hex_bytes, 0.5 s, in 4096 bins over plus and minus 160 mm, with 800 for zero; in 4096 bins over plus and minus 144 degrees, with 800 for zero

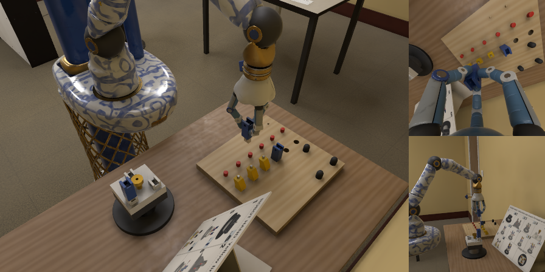R 103 520 552, -1 100 -2, 95 1 -32, 15, tips 0 -18 146, 8 5 142, -16 10 145. Base. Camera 704, -1 71 71, 100 2 0

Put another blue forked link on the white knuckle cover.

2EA2F87318077F180DFEC800800800808801816800800800800800800
